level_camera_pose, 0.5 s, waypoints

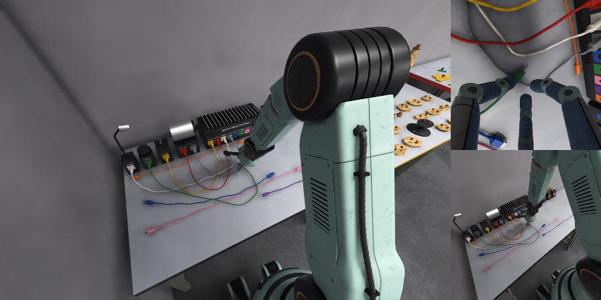R 83 630 496, -10 89 44, 54 -33 78, 21, tips 0 -25 147, 13 8 147, -13 8 147. Base. Camera 681, 0 75 67, 100 0 0
R521658374490589544554467578021t500500500i500500500m500500500 B500500500

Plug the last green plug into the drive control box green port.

R522658372467574558544458579022
